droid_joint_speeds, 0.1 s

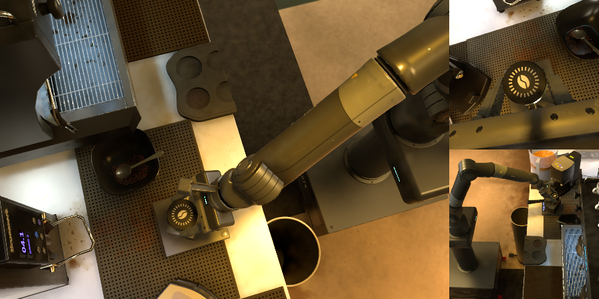R joints 3 22 19 100 -42 22 -133, 736 122 140, 67 0 -74, 0 -100 0, 63. Camera 701 253 1031, -10 -26 -96, -96 28 2

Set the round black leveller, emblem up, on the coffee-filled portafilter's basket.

[-0.03, 0.00, -0.02, 0.00, -0.02, -0.01, 0.03, 0.06]
